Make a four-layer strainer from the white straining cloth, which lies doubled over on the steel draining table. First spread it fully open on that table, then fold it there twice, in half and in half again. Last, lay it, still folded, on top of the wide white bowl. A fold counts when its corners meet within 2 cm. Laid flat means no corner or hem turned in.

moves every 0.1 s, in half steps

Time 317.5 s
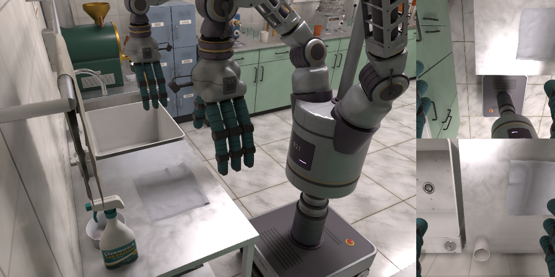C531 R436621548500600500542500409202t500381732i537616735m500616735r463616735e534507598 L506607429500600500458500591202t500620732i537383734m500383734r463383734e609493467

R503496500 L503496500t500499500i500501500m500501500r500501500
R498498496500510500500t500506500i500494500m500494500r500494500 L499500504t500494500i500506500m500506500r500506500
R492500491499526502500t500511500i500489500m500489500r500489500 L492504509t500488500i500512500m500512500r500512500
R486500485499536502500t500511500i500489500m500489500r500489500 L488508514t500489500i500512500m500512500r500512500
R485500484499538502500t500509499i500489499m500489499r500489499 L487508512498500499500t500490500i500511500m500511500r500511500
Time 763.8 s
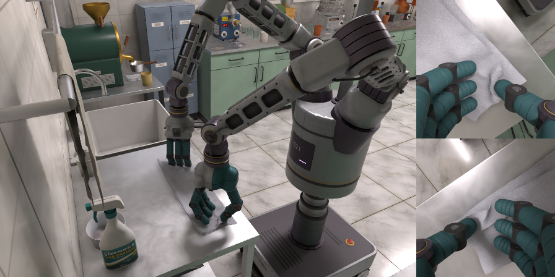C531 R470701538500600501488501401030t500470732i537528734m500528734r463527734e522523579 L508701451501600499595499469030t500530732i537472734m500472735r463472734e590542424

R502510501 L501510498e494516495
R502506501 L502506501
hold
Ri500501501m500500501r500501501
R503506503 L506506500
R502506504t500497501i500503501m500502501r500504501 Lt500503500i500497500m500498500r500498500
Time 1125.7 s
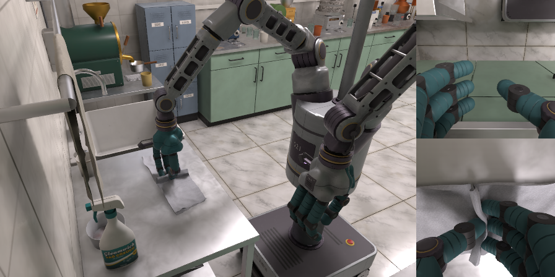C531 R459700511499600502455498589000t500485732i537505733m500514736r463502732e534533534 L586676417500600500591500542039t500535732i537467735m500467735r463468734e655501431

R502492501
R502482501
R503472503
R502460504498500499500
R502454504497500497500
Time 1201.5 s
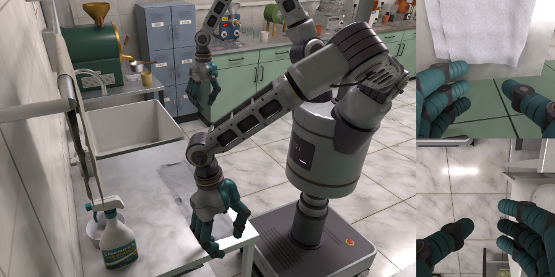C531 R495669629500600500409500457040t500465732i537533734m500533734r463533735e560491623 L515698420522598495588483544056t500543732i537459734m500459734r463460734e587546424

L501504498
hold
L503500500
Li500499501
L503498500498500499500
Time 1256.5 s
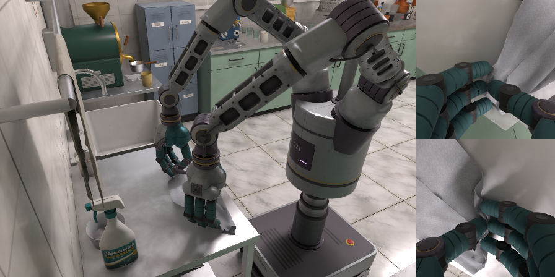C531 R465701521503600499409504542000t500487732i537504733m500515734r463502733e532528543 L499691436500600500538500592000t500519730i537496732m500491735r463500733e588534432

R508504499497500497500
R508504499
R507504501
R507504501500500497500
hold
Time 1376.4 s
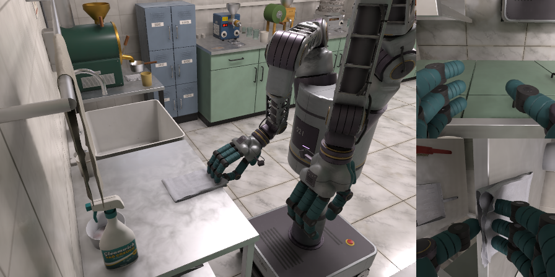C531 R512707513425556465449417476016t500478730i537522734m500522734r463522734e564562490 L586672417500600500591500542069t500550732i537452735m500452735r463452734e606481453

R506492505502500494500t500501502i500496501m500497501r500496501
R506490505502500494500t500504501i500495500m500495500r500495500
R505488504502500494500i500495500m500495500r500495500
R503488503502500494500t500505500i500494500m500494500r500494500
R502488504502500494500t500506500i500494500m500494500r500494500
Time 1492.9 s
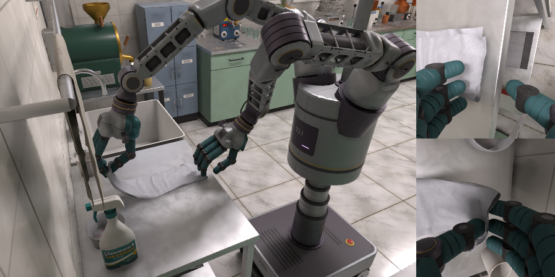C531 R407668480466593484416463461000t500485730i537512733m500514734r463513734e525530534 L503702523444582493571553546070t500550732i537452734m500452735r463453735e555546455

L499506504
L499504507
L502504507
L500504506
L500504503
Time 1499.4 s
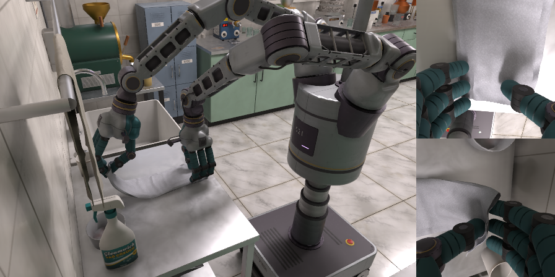C531 R407668480466593484416463461000t500485730i537512733m500514734r463513734e525530534 L487700517500600500450500586053t500542731i537460734m500460734r463460734e554546457

hold
hold
L502500501
L502504501
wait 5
L503500500t500501501r500500501
L503504500i500500501
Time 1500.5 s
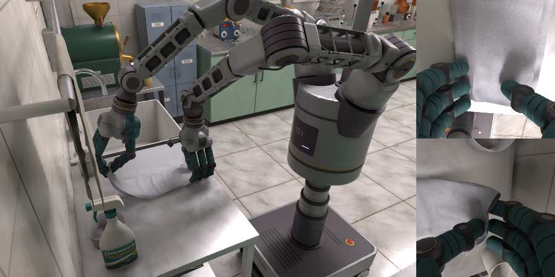C531 R407668480466593484416463461000t500485730i537512733m500514734r463513734e525530534 L487701517500600500450500586053t500542732i537460734m500460734r463460734e554547457

Lt500502501
Lt500505501i500498501m500497501r500497501
L500504503t500505500i500497500m500497500
L499504504
L500504506t500507500i500494500m500495500r500494500
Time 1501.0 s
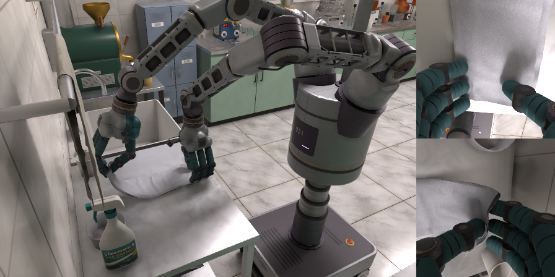C531 R407668480466593484416463461000t500485730i537512733m500514734r463513734e525530534 L486701518500600500450500586057t500544732i537458735m500458734r463458735e553547457

L500504506
L499504507t500510500i500492500m500492500r500492500
L499502504
L499502504t500511500i500491500m500491500r500491500
L500502503t500509500i500492500m500492500r500492500
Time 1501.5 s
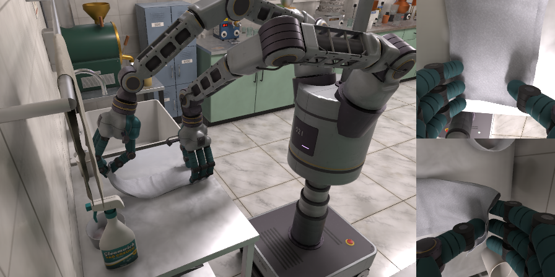C531 R407668480466593484416463461000t500485730i537512733m500514734r463513734e525530534 L485701520500600500450500587076t500554731i537449734m500450734r463450734e553548459

L502502504t500509500i500491500m500491500r500490500
L502502504t500509500i500491500m500490500r500490500
L500502503t500508501i500492500
L500502503t500504501i500497501m500496501r500496501
Lt500496500i500503500m500502500r500503500
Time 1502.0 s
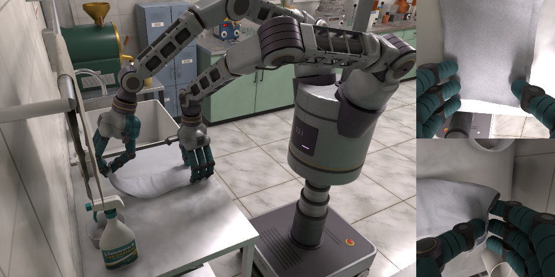C531 R407668480466593484416463461000t500485730i537512733m500514734r463513734e525530534 L485701521500600500450500586088t500560731i537442734m500443734r463441734e552548460

Lt500491499i500507500m500505500r500507500
Lt500490499i500507500m500506500r500508500
Lt500491499i500506500m500506500r500506500
Lt500495500i500505500m500505500r500505500
hold
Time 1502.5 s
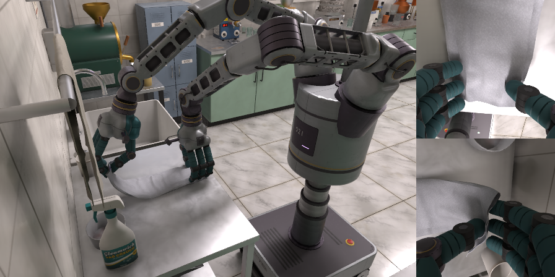C531 R407668480466593484416463461000t500485730i537512733m500514734r463513734e525530534 L485701521500600499450501586071t500549730i537450734m500450734r463449734e552548460

Li500503500m500503500r500503500
Lt500500501
Lt500501501r500502501
hold
hold
hold
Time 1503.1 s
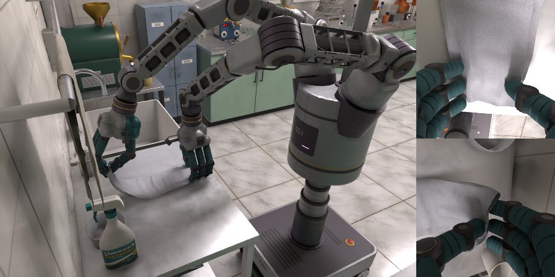C531 R407668480466593484416463461000t500485730i537512733m500514734r463513734e525530534 L485701521500600500450500587069t500549731i537452734m500452734r463452734e552548460

L502502501494500498500
L500500503490500494500t500502500
L502500504488500492500i500499500m500498500r500499500
L503498503487500494500t500503501m500498501r500498500
L504496501487500494500t500504501i500498500e483518535
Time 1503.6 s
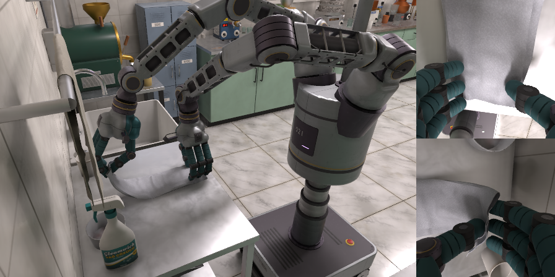C531 R407668480466593484416463461000t500485730i537512733m500514734r463513734e525530534 L484700521504600492450509586070t500550731i537451734m500451734r463451735e550548466

L503496500490500494500
L503494500493500496500t500504501
L503490500494500498500t500504502
L503484500
L503478500t500503501
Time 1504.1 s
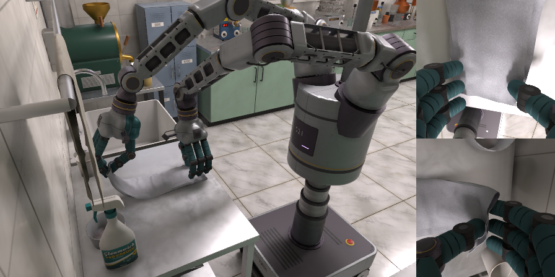C531 R407668480466593484416463461000t500485730i537512733m500514734r463513734e525530534 L484698521507599488450514586076t500554733i537450734m500450735r463450735e548548470

L504474498t500499500
L504474498t500498499
L506474500500502500500
L507476501500504500500
L513478501500508503500
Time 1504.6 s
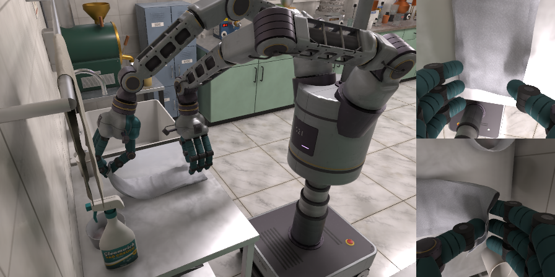C531 R407668480467593484416463461000t500485730i537512733m500514734r463513734e525530534 L485692521506599488452514587074t500553732i537450734m500450735r463450735e549544469

L520478501499514504500
L533478502498520506500e512476486
L537476503498524506500
L543476503498530509500
L546478502498534509500
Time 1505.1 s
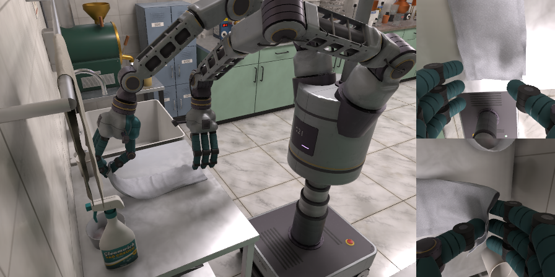C531 R407668480467593484416463461000t500485730i537512733m500514734r463513734e525530534 L493687522495599486472512595074t500552732i537450734m500450735r463450735e554533466

L551480502498534509500
L554480502498534509500e523470480
L553482503498536509500e521472481
L551484502496536507500e522472484
L551484502496536507500
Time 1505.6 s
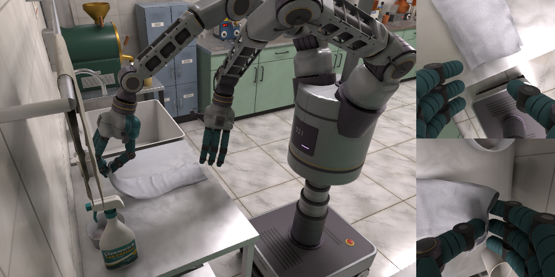C531 R407668480467593484416463461000t500485730i537512733m500514734r463513734e525530534 L506683522480597487504514599074t500552732i537450734m500450735r463450735e561522463

L551486502498532506500
L533490502499520504500
hold
hold
hold
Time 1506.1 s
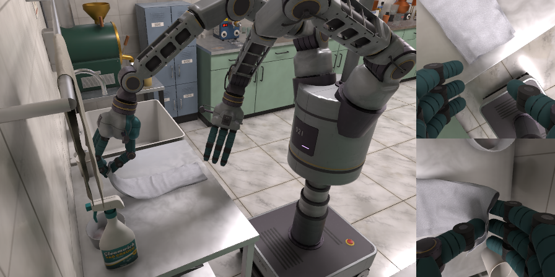C531 R407668480466593484416463461000t500485730i537512733m500514734r463513734e525531534 L511682522476596489516515598074t500552732i537450734m500450735r463450735e564517461

hold
hold
L503496500
hold
hold
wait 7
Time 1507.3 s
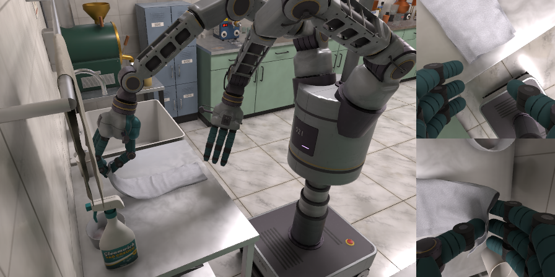C531 R407668480466593484416463461000t500485730i537512733m500514734r463513734e525530534 L511682522476597489515515598074t500552732i537450734m500450735r463450735e564517461

hold
hold
hold
R510486504 L528484474498512496500t500502500i500498500m500498500r500498500
R519476509 L553474448497526492500t500508500i500492500m500492500r500492500
R526468509 L567468431498530490500t500511500i500489500m500489500r500489500
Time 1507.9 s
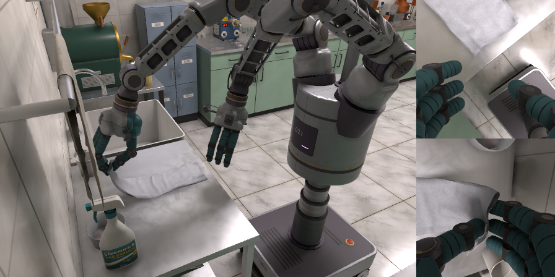C531 R409665481466593484416462461000t500485730i537512733m500514734r463513734e526527535 L517679516478597490528516595082t500556732i537446734m500446735r463446735e569513457

R529470509 L570470431498530490500
R526474512 L566474430498528490500
R527478515 L563478430499526489500e566472446
R528476516 L563480427498526487500e563476449
R531476516 L564482426496526489500e562476456
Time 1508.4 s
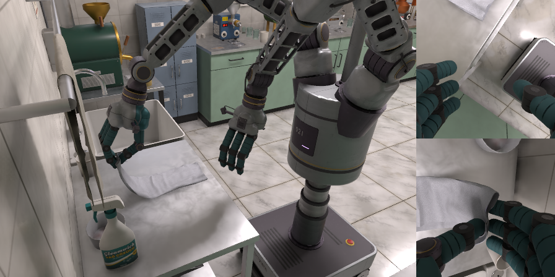C531 R416660484466593484416462461000t500485730i537512733m500514734r463513734e530517537 L534673497483598494553514584095t500563732i537439734m500440735r463440735e587503443

R532474518 L563486425495524490500e561478460
R534478519 L564492423498522490500e563482464
R535476517 L565496419498520490500e563484464
R538476520 L565498416498520490500e566486464
R538476523 L568498413499520492500e567488465
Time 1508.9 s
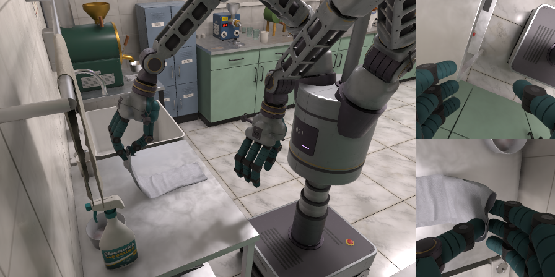C531 R425654489465592484416462461000t500485730i537512733m500514734r463513734e536507540 L550672476489599496571511570095t500563732i537439734m500440735r463440735e606496433

R543476524 L566498412499520492500e570488468
R546476524 L566496409499520492500
R547480525 L565498410499518492500
R546484524 L559496414498516493500
R544488525501500498500 L556498414498514493500
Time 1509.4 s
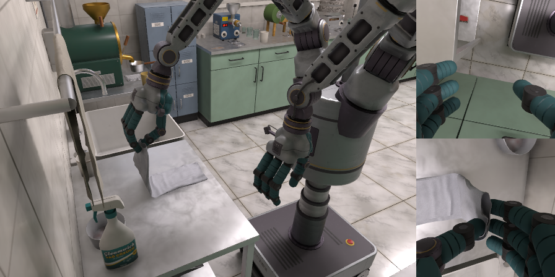C531 R436650494465592484416462461000t500485730i537512733m500514734r463513734e543496544 L567672452493600499582506556095t500563732i537439734m500440735r463440735e626491427

R545496528 L553498414498514493500e554502478
R546504527500500500500 L552498413498512493500e552506476
R547510528499500504500 L553496411500510494500
R550516528498500506500 L553496411500510494500
R549518529496500507500 L549496416500510494500
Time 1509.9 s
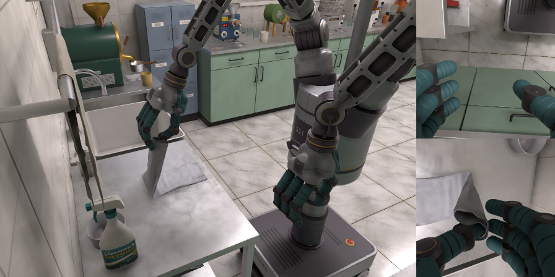C531 R448652501461590482418457461000t500485730i537512733m500514734r463513734e548489547 L580672428498600501589501546095t500563732i537439734m500440735r463440735e643491422

R547522528496500507500 L543496426498508496500
R546526527496500507500 L532496445497506497500
R546526527496500507500 L520496465497504497500
R546528527495500506500 L510496485
R544530525495500506500 L503496497
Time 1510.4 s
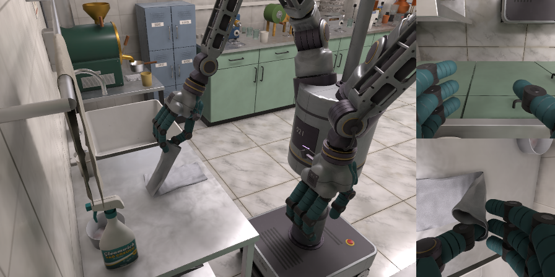C531 R460660507453586478422449464000t500485730i537512733m500514734r463513734e548487551 L586672416500600501591500542095t500563732i537439734m500440735r463440735e650492420

R544532522496500507500e477514509
R544536522495500509500e472520505
R544538522495500509500
R544540522496498507500
R540540521496498507500
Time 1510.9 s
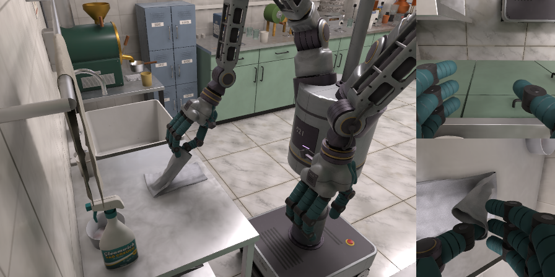C531 R471670512446580475428440465000t500485730i537512733m500514734r463513734e543491551 L586672416500600500590500543095t500563732i537439734m500440735r463440735e649492420

R537538521495500506500
R535534520495500506500
R532530518496500507500
R531528516496500507500
R529526515496500507500
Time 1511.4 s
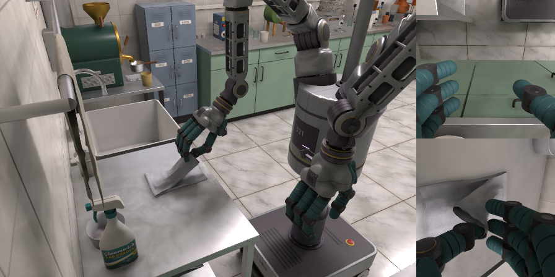C531 R479679516440575472432434468000t500485730i537512733m500514734r463513734e536501547 L586672416500600500590500543095t500563732i537439734m500440735r463440735e649491420

R528524516495500506500
R527522515496500507500
R525522514496498507500
R522518511498498506500
R513510509497500503500
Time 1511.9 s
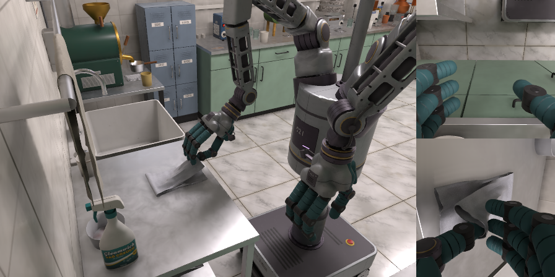C531 R485684519436571470436429470000t500485730i537512733m500514734r463513734e530512542 L586672416500600500590500543095t500563732i537439734m500440735r463440735e649491420

R506502505
hold
hold
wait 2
R500496503499500502500 L500496506e501508493
hold
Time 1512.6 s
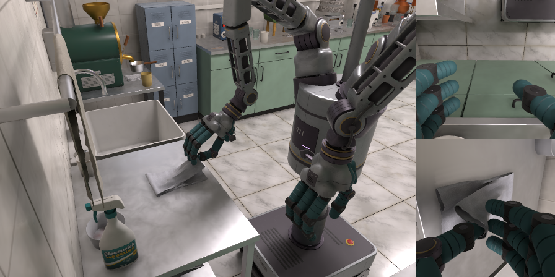C531 R485685519435570470437429470000t500485730i537512733m500514734r463513734e530513541 L586672417500600500590500543095t500563732i537439734m500440735r463440735e649492420

L500496506
hold
hold
hold
R494494500504500493500
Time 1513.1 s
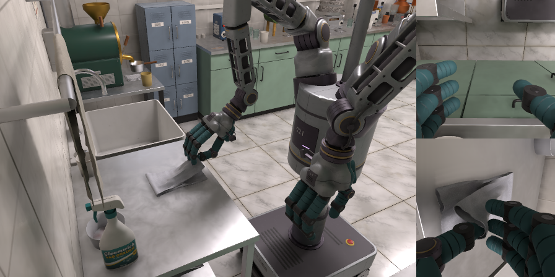C531 R486685519436570470436429470000t500485730i537512733m500514734r463513734e530513541 L586672417500600500590500543095t500563732i537439734m500440735r463440735e649492420

R489490498509500484500
R484486497510500479500
R486488498511500478500
R486490498511500478500
R487490497510500479500
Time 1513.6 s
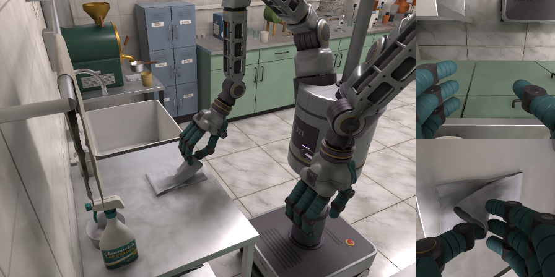C531 R482684518449583476425444464000t500485730i537512733m500514734r463513734e535502547 L586672417500600500590500543095t500563732i537439734m500440735r463440735e649492420

R489490498510500479500
R487492499511500478500
R487494497510500477500
R488496495508500478500
R486498498510502479500
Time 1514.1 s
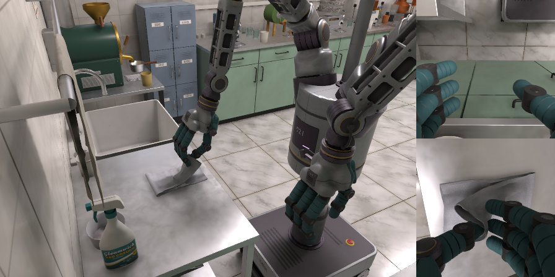C531 R479683516467593484416464460000t500485730i537512733m500514734r463513734e538496549 L586672417500600500590500543095t500563732i537439734m500440735r463440735e649492420

R487500497510500479500
R487502497510500479500
R489504498510500479500
R489506498511500478500
R489504498511500481500
